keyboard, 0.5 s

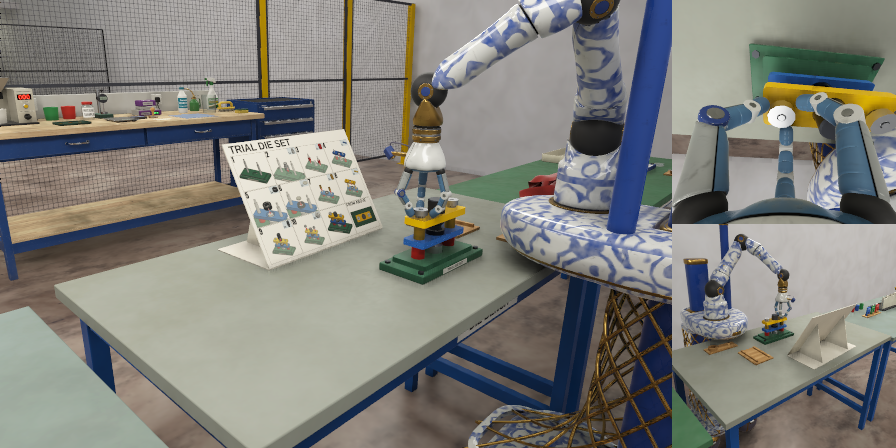R 191 301 1074, 1 100 0, 93 -1 36, 37, tips 0 -27 146, 25 10 146, -20 15 146. Base. Camera 442, 0 30 95, 100 -1 0

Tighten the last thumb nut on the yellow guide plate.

> d1 r23 q2 z6 thumb 0 -4 0 index 3 3 0 middle -4 1 0
